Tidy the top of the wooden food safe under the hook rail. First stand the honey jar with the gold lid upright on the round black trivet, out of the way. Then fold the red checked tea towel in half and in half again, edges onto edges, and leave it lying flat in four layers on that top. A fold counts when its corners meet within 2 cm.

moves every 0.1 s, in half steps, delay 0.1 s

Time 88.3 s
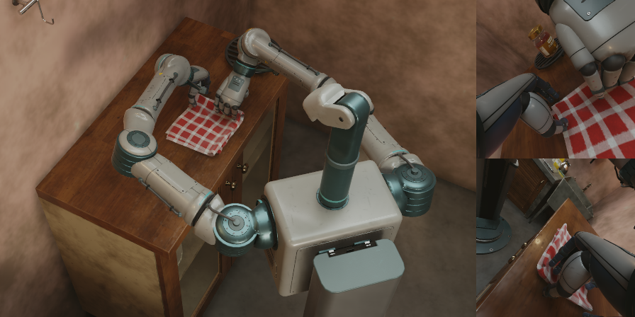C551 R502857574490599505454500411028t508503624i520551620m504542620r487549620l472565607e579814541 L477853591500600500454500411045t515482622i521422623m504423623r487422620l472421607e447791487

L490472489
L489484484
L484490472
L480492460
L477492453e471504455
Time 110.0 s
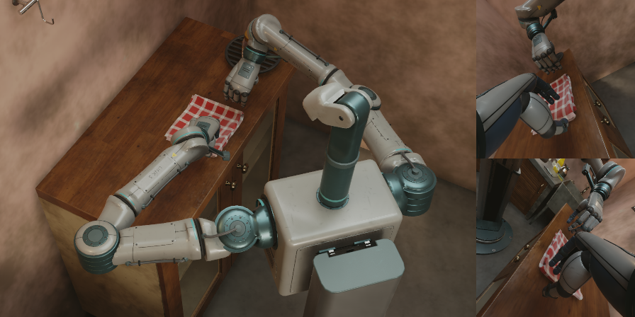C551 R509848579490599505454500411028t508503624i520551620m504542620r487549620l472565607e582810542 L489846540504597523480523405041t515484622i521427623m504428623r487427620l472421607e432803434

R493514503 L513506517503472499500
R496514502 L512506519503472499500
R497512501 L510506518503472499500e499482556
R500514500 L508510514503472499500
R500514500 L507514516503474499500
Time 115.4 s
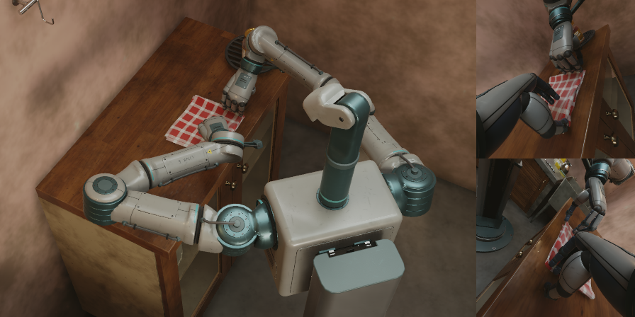C551 R507858579490599505454500411022t510510621i520551620m504542620r487549620l472565607e579815541 L492852547493596525525526407041t515484622i521427623m504428623r487427620l472421607e433797458

L490480489494520499500
L487482487494520499500
L485482486494520499500
L481486484496518500500
L480490483496516500500
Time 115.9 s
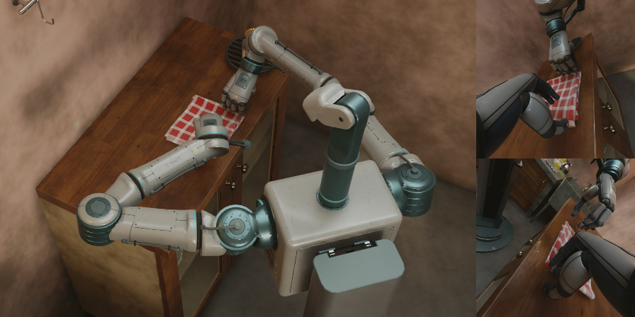C551 R507858579490599505454500411022t509510621i520551620m504542620r487549620l472565607e579815541 L489847543498598521508521402041t515484622i521427623m504428623r487427620l472421607e431798446

L480492486496514500500
L483494490497512498500
hold
L497500498
L500500500
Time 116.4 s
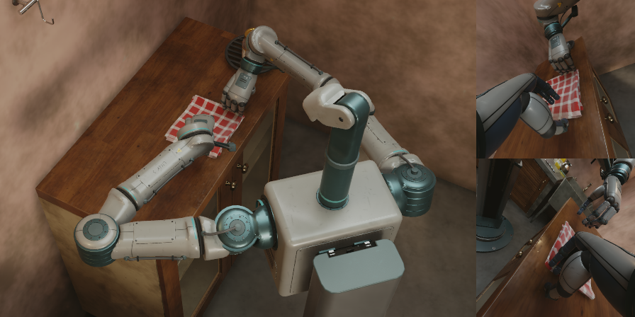C551 R507858579490599506454500411022t509510621i520551620m504542620r487549620l472565607e579815541 L485845540501598518496518402041t515484622i521427623m504428623r487427620l472421607e432802436

hold
R500498500 L497498501
R500490500 L485496498502504501500
R500478500 L473492498504510500500
R499472497 L466490498504512500500
R499474497 L466490498504510500500
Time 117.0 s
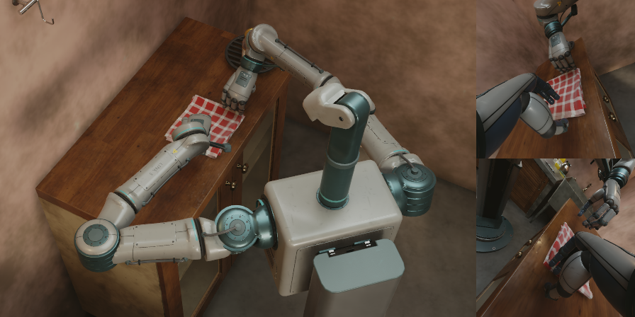C551 R507856579490599506454500411022t509510621i520551620m504542620r487549620l472565607e579814541 L482844540501598519493519402041t515484622i521427623m504428623r487427620l472421607e432804433

R500474500 L466492498505510499500
R500476500 L469492498504510498500
R500484500 L480496498
hold
hold
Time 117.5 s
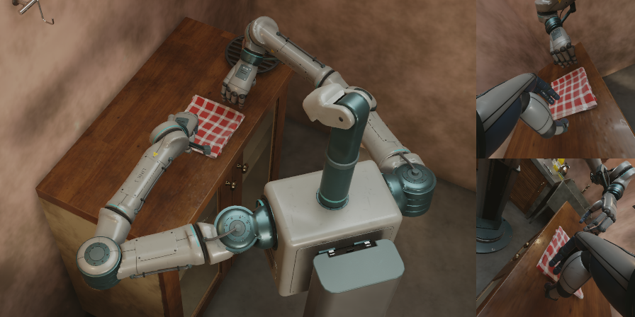C551 R507850579490599506454500411022t509510621i520551620m504542620r487549620l472565607e580811541 L474841539504597522485523404041t515484622i521427623m504428623r487427620l472421607e434807426

hold
R505494499498504499500t506505501i501527504m499524504r499522501l500517499 L482496499505504499500
R511486497497508498500t506493501i501541503m498546504r497544500l499524497 L464490495511508497500
R517480499498510496500t505480500i501542499m499550502r499544500l499530492 L451488492514510497500
R522478499498512496500m501535500r502534498l500519493 L444490492515512495500
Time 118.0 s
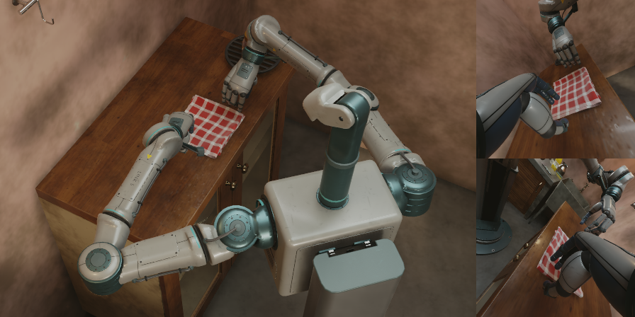C551 R508848579491599505452500412044t513510622i521574624m503565625r486570622l472580607e582811542 L470840539506596526482526405041t515484622i521427623m504428623r487427620l472421607e435809422

R527478498496514495500i500515496m501522498r502518498l501510496 L437492492517514494500
R533476496494514494500l501506497e539504509 L436494494519516495500
R537474497495514492500t500498500r500503499 L431496494519518495500
R539472498495516492500 L429498494520518493500
R540472496496518495500 L432500497522518495500
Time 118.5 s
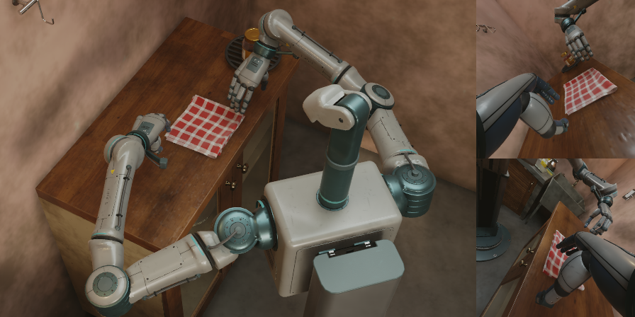C551 R517842578496600503441500419093t515491622i521603619m503605623r487605620l472601599e592811545 L454838538515591540471542414041t515484622i521427623m504428623r487427620l472421607e439817413

R545472495496518495500 L437502497522516495500
R550472495496520495500 L443506498521510492500
R551470496497526498500e568500499 L443514498522506490500
R551472493500526500500 L447522499520504491500e503520511
R552472494500526500500e569502490 L451526501520502491500
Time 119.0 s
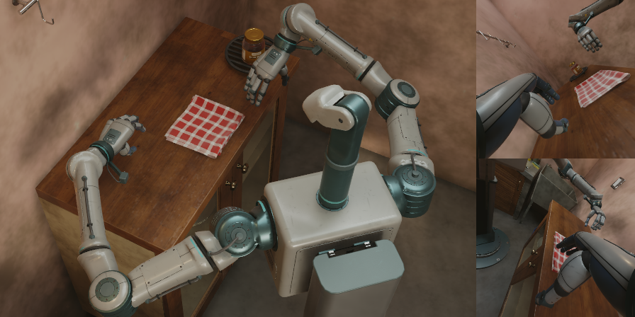C551 R529834577500600500426500432093t515490622i521603619m503605623r487605619l472602598e609809546 L437839537527579555466561429041t515484622i521427623m504428623r487427620l472421607e440824415

R552474494500524500500 L458528500519502492500
R551484493498522499500 L463534499517502491500
R543482495497518501500 L467528501514502492500
R534486497499514502500 L474524501510500495500
R522490499500508500500 L486514501
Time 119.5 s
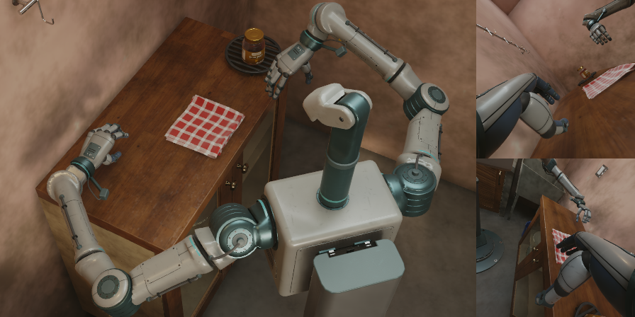C551 R543827575500600500413500450093t515490622i521603619m503605623r487605619l472602598e626808542 L426846538534566567470575441041t515484622i521427623m504428623r487427620l472421607e440829419

hold
L500500500500500500500
hold
R496502500500502500500t500507500i500495502m501494500r500494500l500496502
R480502498500508500500t500513500i500489503m501488500r500488500l500492504
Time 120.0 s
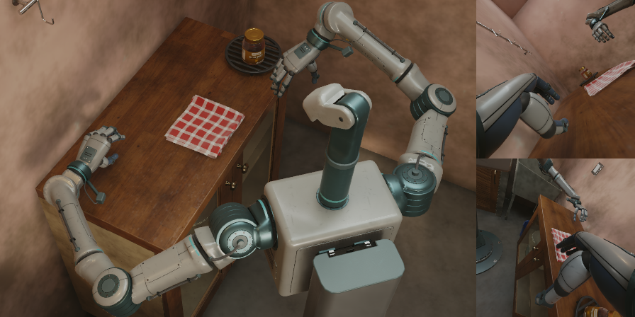C551 R546826575500600500412500453093t515490622i521603619m503605623r487605619l472602598e629808541 L424848538535564568471577443041t515484622i521427623m504428623r487427620l472421607e441830420

R463504496499512502500t500512500i500489503r500488500e483508506
R448504497499516502500t500512500i500489502m500489500r500489500l500495503
R442506496500520500500t500512500i500490501m500489500r500489500l500495502
R439508493502522501500t500510500i500487501m500489500r500489500l500493503
R434508493501524503500t500507500i500487500m500488500r500489500l500492503e473508507
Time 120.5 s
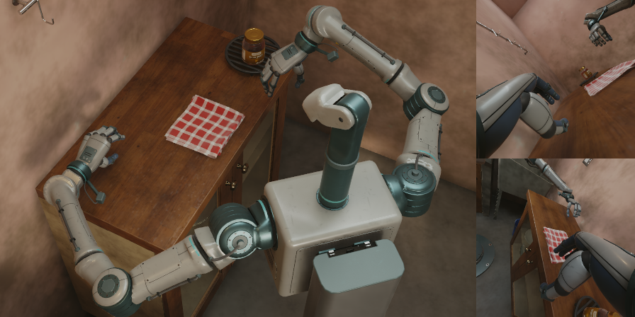C551 R535827574500600499406500465065t515508622i521587623m504589623r487588620l472592603e624808543 L424848538535564568471576443041t515484622i521427623m504428623r487427620l472421607e441830420

R431508491500526504500t500505500i500489500m500488500r500488500l501493502
R426508491501526503500t500505500i500491500m500487500r500488500l501490502
R425508490502528504500t500505500i500488500m500487500r500487500l500490502e464500506
R426512488501530503500t500507500i500494500m500494500r500494500 L500500500
R427514486500530504500t500507500i500494500m500494500r500495500l500488501
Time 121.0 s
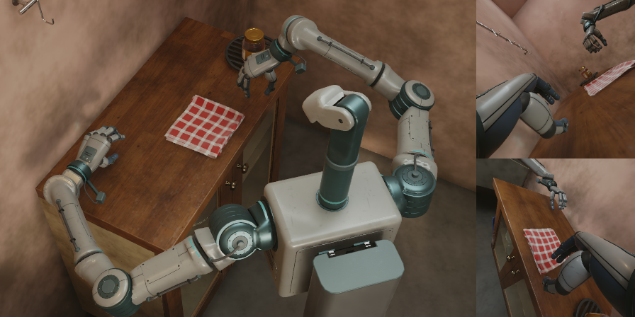C551 R516830572498600500401498488036t515518622i521569623m504569623r487569620l472578607e615809545 L424848538535565568471576443041t515484622i521427623m504428623r487427620l472421607e440830420

R427514486501532505500t500508500l500491500e460498504
R426512484502532504500t500502499i500497499m500498499l501492500
R430514484501532503500t500506498i500495499m500497499e457492502
R433514483501534503500t500505500i500499500m499500500
R434514481501534503500t499504500i500501500e453488497
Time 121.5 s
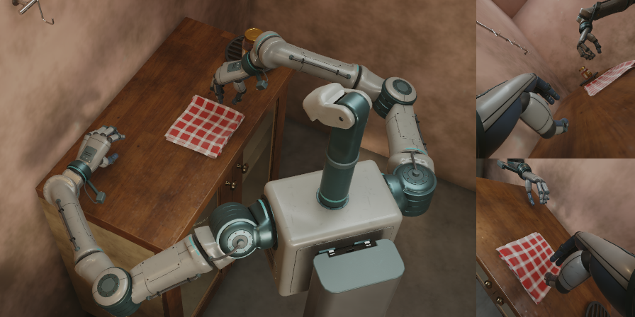C551 R496833568496600500402496518021t516526621i521562622m504563623r487564620l473566608e604807546 L424848538535564568471576443041t515484622i521427623m504428623r487427620l472421607e440830420

R437514481503534502500t499503501m500501500 Le502492504
R440516480502536501500t500503499i500499499m500499499e446488493
R444514480501536503500t501509497i500495499m500497499
R447520480502534501500t500501500i500501500m500500501
R448518482503532502500m500501501e442490484
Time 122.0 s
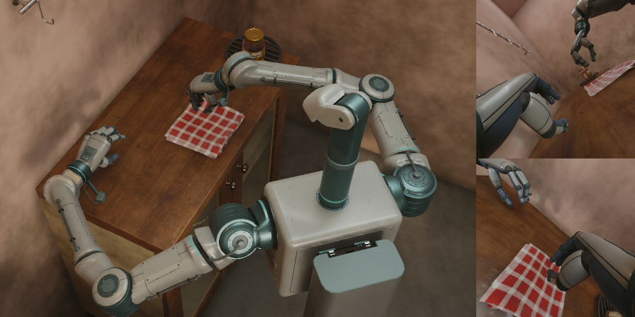C551 R479838563495600502413494549013t515533621i521561622m504562622r487564620l473565608e589803544 L424848538535564568471576443041t515484622i521427623m504428623r487427620l472421607e440830420

R452518483503530502500
R455520485502530501500
R459518487502530501500
R462522486502528501500e445504474
R466524491502524501500
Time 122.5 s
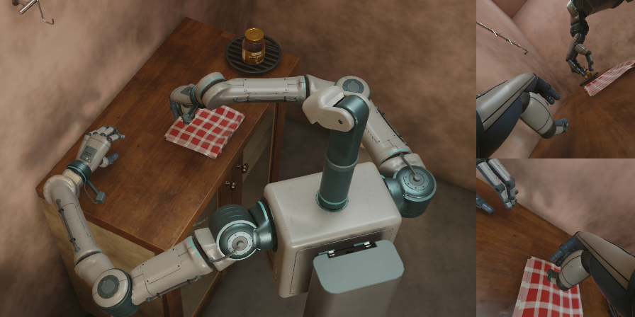C551 R465843558495600506433493574016t515532622i521563623m504563623r487564620l473565608e570800537 L424848538535565568471576443041t515484622i521427623m504428623r487427620l472421607e440831420

R469532493500518500500
R474538493500514500500
R479540497502512501500
R482538499502508501500
R489522498
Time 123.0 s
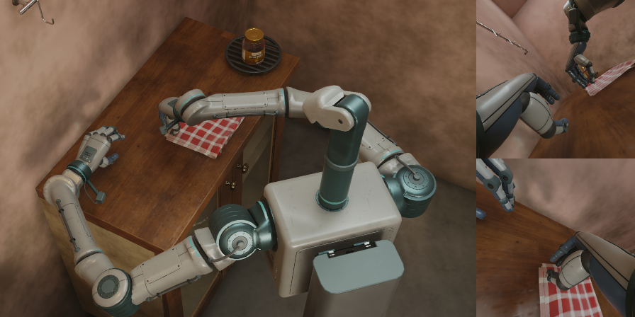C551 R458852557496600506444492583016t515532622i521563623m504563623r487564620l473565608e562803532 L424848538535564568471576443041t515484622i521427623m504428623r487427620l472421607e440831420

R498508499
hold
hold
R499502497500502500500
R499504497
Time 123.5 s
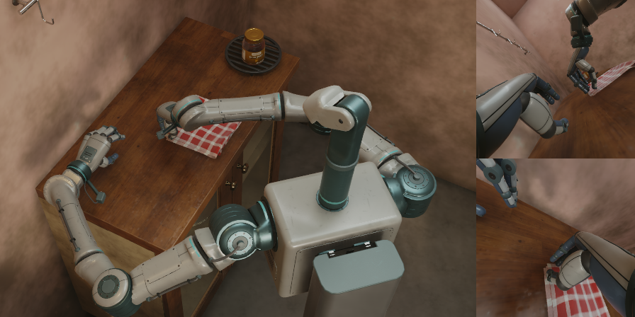C551 R456855557496600507445492583016t515532622i521563623m504563623r487564620l473565608e560804531 L424848538535564568471576443041t515484622i521427623m504428623r487427620l472421607e440831420

R499506497
R499508497
R499510497
R498510499
R500510500
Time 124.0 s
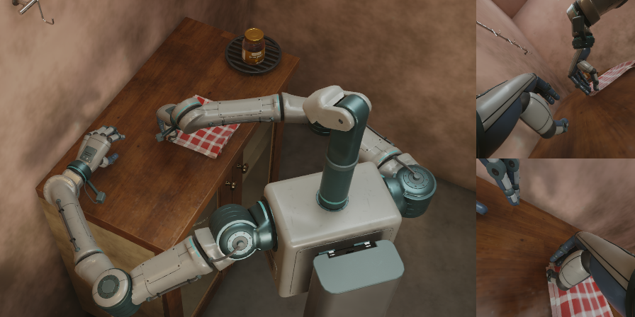C551 R456857556496600507446492584016t515532622i521563623m504563623r487564620l473565608e560805531 L424848538535564568471576443041t515484622i521427623m504428623r487427620l472421607e440831420

R500508500
hold
hold
Rt500499501
hold
Rt500503501i500497500m500497500r500496500l500497500
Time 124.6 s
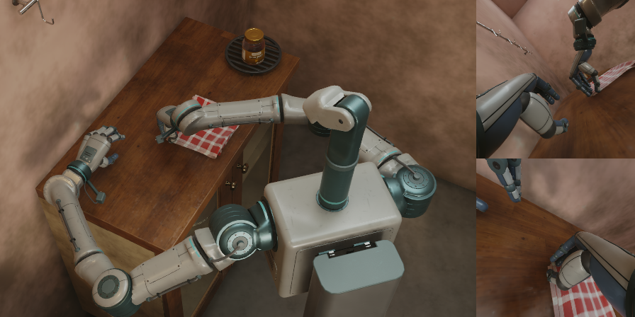C551 R456858556496600507446492584015t515533622i521563623m504563623r487564620l473565608e560805531 L424848538535564568471576443041t515484622i521427623m504428623r487427620l472421607e440831420

R499502502500502500500
R499502502500506500500t500502500
R497504501500510500500t501506498i500498500m500497499r500495500l500495500
R497504501500510500500t502512495i500495499m500495498r500494500l500494500
R497502501500512500500
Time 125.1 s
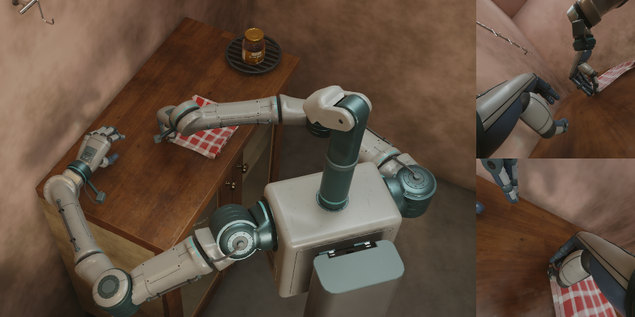C551 R456858556496600507450492587006t515538621i521560622m504559623r487558620l473560608e558805530 L424848538535564568471576443041t515484622i521427623m504428623r487427620l472421607e440831420

R499500502500514500500t500504499i500498500
R497500501500514500500t499499501m500499500r500498499l500498500
R497500501500514500500t499497502i500501500m500500501
R497500501500512500500t500497502
R499500502500512500500r500499500l500499500e490508489
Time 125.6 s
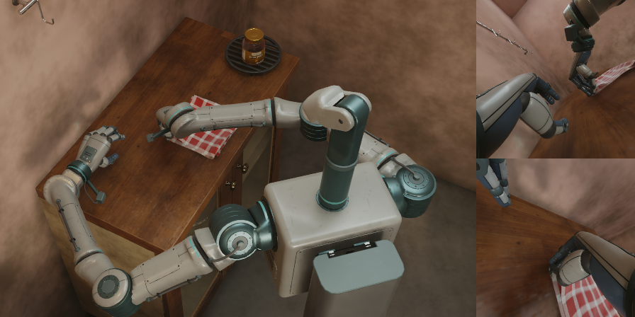C551 R455858556497600507462492592000t515543620i521557622m504556622r487553619l473555607e555804526 L424848538535564568471576443041t515484622i521427623m504428623r487427620l472421607e440831420

R497500501500510500500m500499500r500498500l500498500e492518490
R499502502500506500500e494522494
R499500502500504500500 Le501494503
R500500500t500499500e499514497
hold
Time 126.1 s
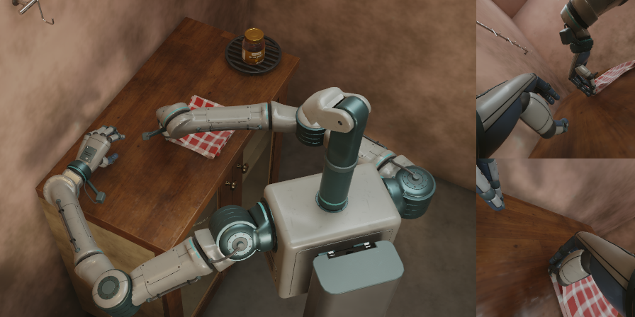C551 R455858557497600507468492594000t515541621i521558622m504555622r487552619l472554607e552807524 L424847538535564568471576443041t515484622i521427623m504428623r487427620l472421607e440831420

hold
Rt500499501
hold
hold
R500500500500498500500
R500496500500496500500
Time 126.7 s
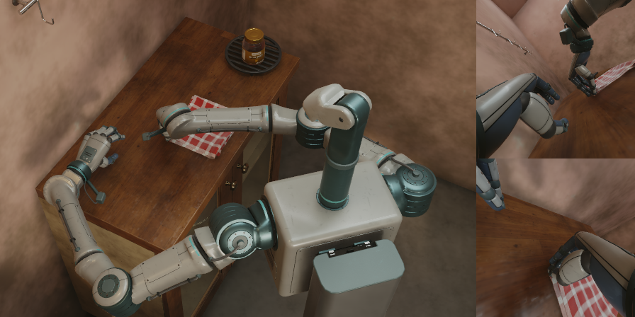C551 R455858556497600507468492594001t515540622i521558622m504554622r487551619l472554607e553809524 L424848538535564568471576443041t515484622i521427623m504428623r487427620l472421607e441830420

R500494500500494500500
R500492500500494500500
R500492500500494500500
R500494500500494500500t500496500i500502501m500505501r500507501l500505501
Rr501506500l498509501
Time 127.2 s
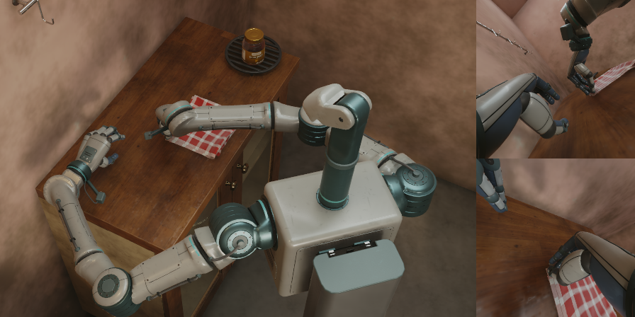C551 R455856556497600507462492592003t515539622i521558622m504556623r487553619l472555607e554808526 L424848538535564568471576443041t515484622i521427623m504428623r487427620l472421607e441830420

R500498500r501506500l499508501
Rr500504500l500504500
Rl501502500
Rt500494500i500505501m500505500r500506500l501505500
R503496499500494500500t500483500i500512501m500515500r500517500l500516499e509508508
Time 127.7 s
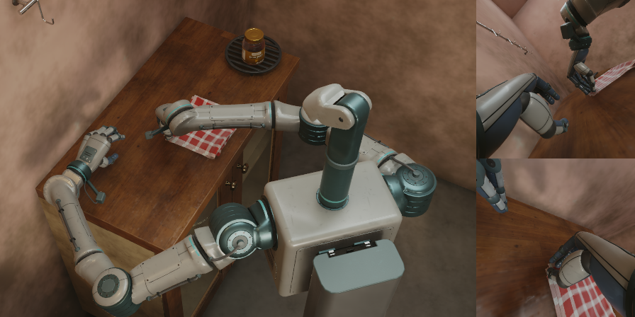C551 R455856556497600507462492592009t515536622i521560622m504560623r487560620l472563608e554808526 L424848538535564568471576443041t515484622i521427623m504428623r487427620l472421607e441830420

R505492496500486500500t500472500i500526501m500528500r500524500l500525496
R507492497500482500500t500471500i500530498m500524500r500524501l499522496
R508490495500480500500m500518500r500517500l501512497
R510490495500478500500t500490499m500510499r500512499l501508497
R511488493499476502500l500506498
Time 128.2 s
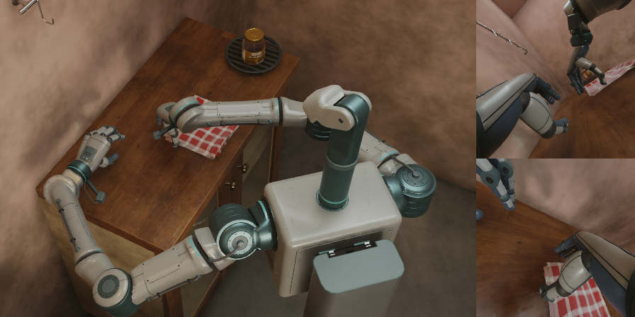C551 R457854555496600507449492585074t515503622i521593622m504591624r487591620l472590604e559808530 L424848538535564568471576443041t515484622i521427623m504428623r487427620l472421607e440830420

R514490492499474502500
R515492490500472500500t500499500e536506522
R518492490500472500500
R519494488500472500500
R519498488500472500500
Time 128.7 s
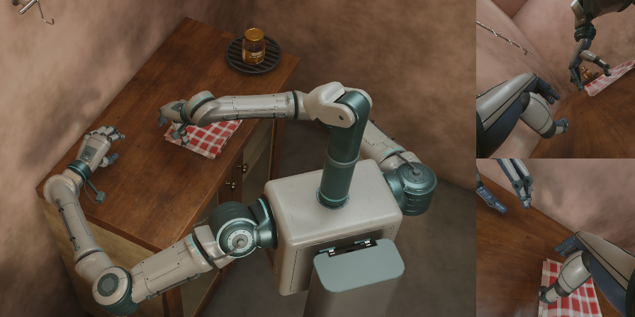C551 R461851553494600506429491570079t515500622i521595622m504595623r487595619l472595602e568809536 L424848538535564568471576443041t515484622i521427623m504428623r487427620l472421607e441829420

R519500488500470500500e536514517
R523502488500470500500
R526502488500470500500
R527502486497472501500
R528506484498472499500
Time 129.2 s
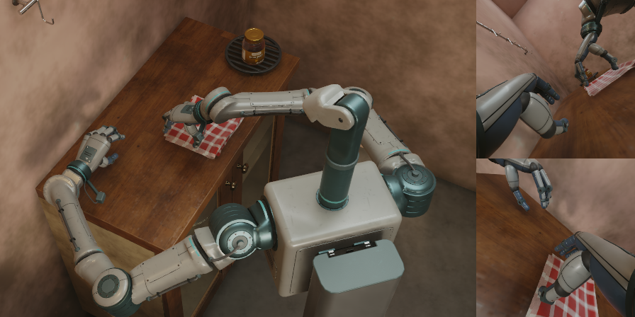C551 R467851549492600505412491547079t515500622i521595622m504595623r487595619l472595602e579811541 L424848538535564568471576443041t515484622i521427623m504428623r487427620l472421607e440830420

R528506484500474500500e534516509
R527504486500476500500
R527506486498478499500
R526506488498480499500
R523508488498482499500
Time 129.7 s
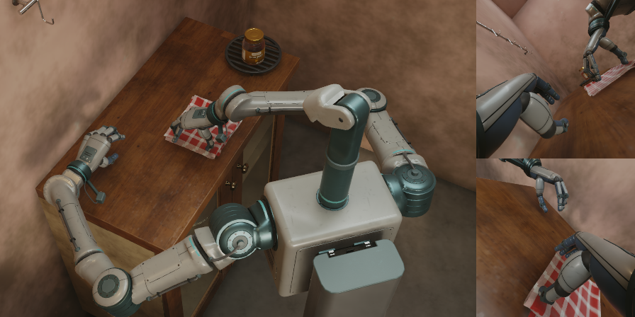C551 R474853545492600502404491526080t515500622i521595622m504595623r487595619l472595602e588814544 L424848538535564568471576443041t515484622i521427623m504428623r487427620l472421607e440830420

R520506491500484500500
R512504496
hold
hold
hold
R497502498e495508497
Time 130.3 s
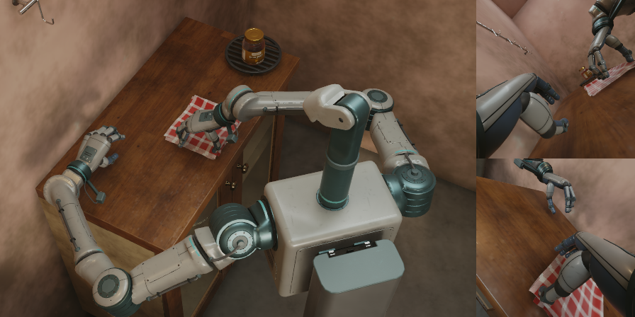C551 R478854543491600502402491517079t515500622i521595622m504595623r487595619l472595602e593815544 L424848538535564568471576443041t515484622i521427623m504428623r487427620l472421607e440830420

R494504494498500499500
R493506491
R493506491
R494506494
R497508498
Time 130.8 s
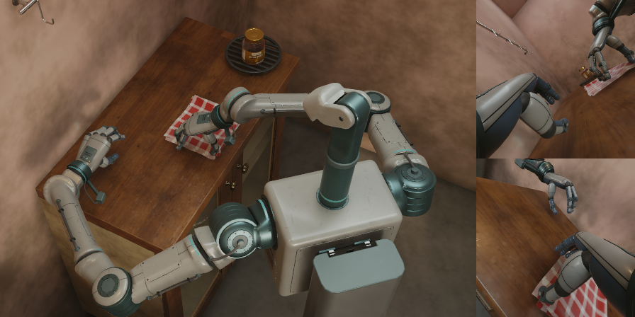C551 R477855542492600501402492517080t515500622i521595622m504595623r487595619l472595602e591817544 L424848538535564568471576443041t515484622i521427623m504428623r487427620l472421607e441830420

R498510499
R500510500
R500510500
R500510500
hold
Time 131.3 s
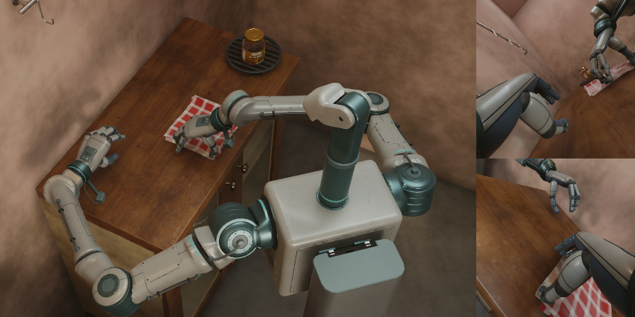C551 R476857541492600501402492517080t515500622i521595622m504595623r487595619l472595602e591817543 L424848538535564568471576443041t515484622i521427623m504428623r487427620l472421607e441830420

hold
hold
R502506501
hold
R504506500
R506506501t501499501
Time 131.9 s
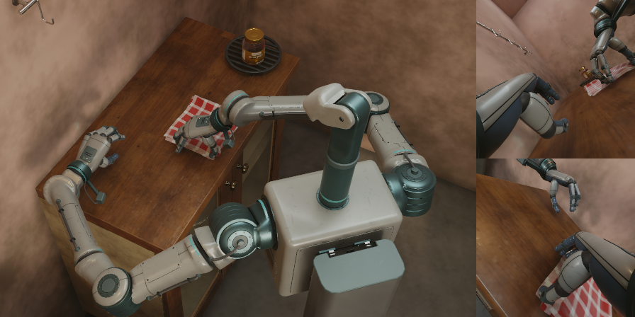C551 R476857541492600501402492517079t515501622i521595622m504595623r487595619l472595602e591817543 L424848538535564568471576443041t515484622i521427623m504428623r487427620l472421607e441830420

R506506501
R506506501
R507506500t500497500
R507506500
R506506501
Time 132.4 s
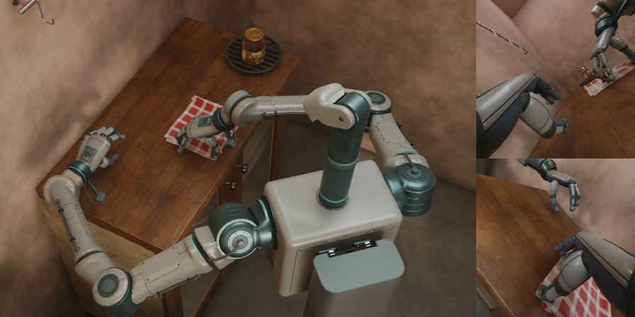C551 R478857541492600501402492517078t515502622i521595622m504595623r487595619l472595602e592817544 L424848538535564568471576443041t515484622i521427623m504428623r487427620l472421607e441830420

Rt500497500
R503506502t500497500
R504506500
R504506500t500497500
hold
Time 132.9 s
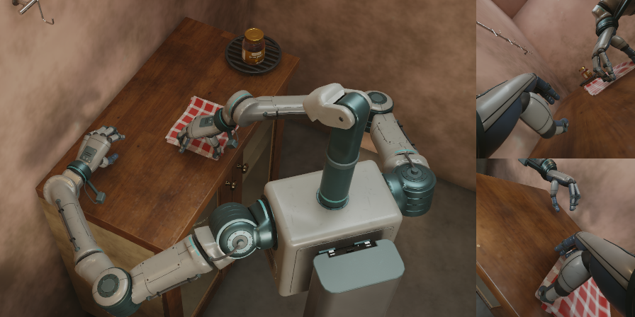C551 R479857541492600501402492517079t515500622i521595622m504595623r487595619l472595602e593817544 L424848538535564568471576443041t515484622i521427623m504428623r487427620l472421607e441830420

hold
R502496501t500497499e503506499
R502486501500498500500
R507484500500492500500t500499500
R515486498500488500500t500502500
R531492495500486500500
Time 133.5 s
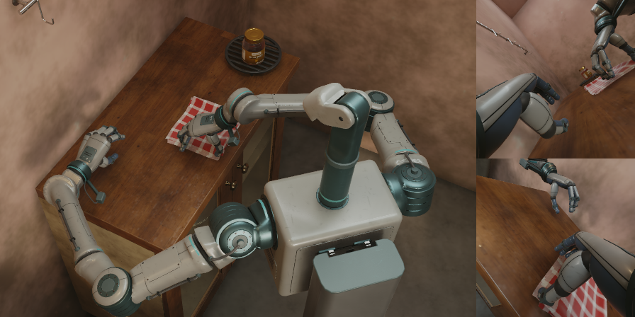C551 R480855541493600501401493514082t515498622i521595622m504595623r487595619l472595602e594816544 L424848538535564568471576443041t515484622i521427623m504428623r487427620l472421607e441830420

R543496495500486500500
R547500496498488499500e541508501
R543500495499490497500
R525500497
R508500498
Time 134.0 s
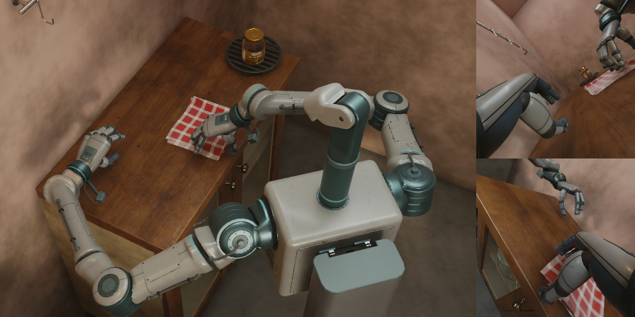C551 R490854540493600500400493503080t515500622i521595622m504595623r487595619l472595602e604817545 L424848538535564568471576443041t515484622i521427623m504428623r487427620l472421607e441830420

hold
hold
hold
Rt500499501i499501500m500496500r500499500
Rt500496501i498504499m500476496r500488501l501494502
Rt500493500i496507497m501459486r501462492l503474504
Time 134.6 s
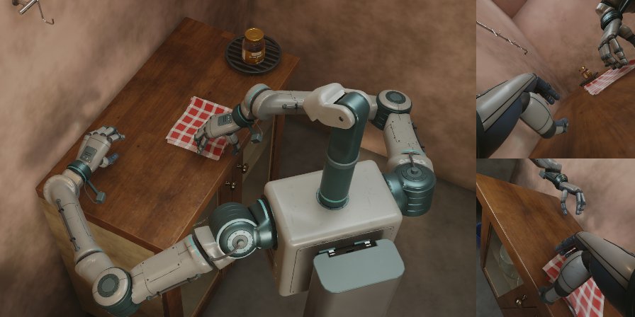C551 R491854539494600500400494502080t515500622i521595622m504594623r487595619l472595602e605817545 L424848538535564568471576443041t515484622i521427623m504428623r487427620l472421607e441830420

Rt500492499i496507497m502453471r503443470l507450490
Ri497505498m502466468r503453461l508448472
Ri498502499r503476468l506467470
Rm501495491l503487479
Rm501498497l502496490
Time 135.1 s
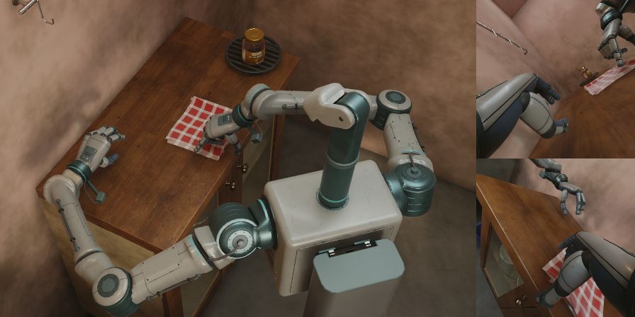C551 R491854539494600500400494502065t515491622i516603619m506538589r491533584l479536582e605817545 L424848538535564568471576443041t515484622i521427623m504428623r487427620l472421607e441830420

Rt500508501i500495502r500499498l502499494
R502502501t500514500i500489503
R503502502t500513500
R503504502t500511500i500491502
R503504502500502500500t500511500i500492501l501500500
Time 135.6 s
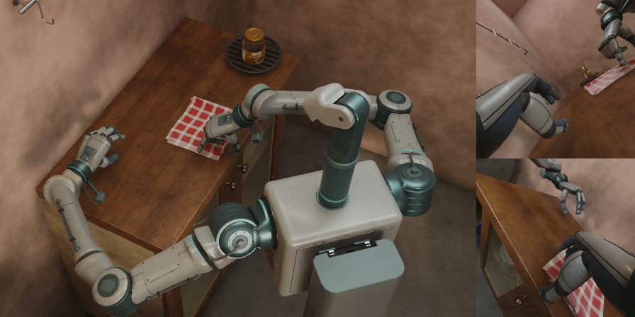C551 R492854540494600500400494502047t515503622i516594621m507536586r491532578l481533571e605817545 L424848538535564568471576443041t515484622i521427623m504428623r487427620l472421607e441830420

R503506502t500509500i500493501
R503506502t500507500i500489501
R503506502t500504500i500483501
R503504502499502502500t500504500
Rt500504500
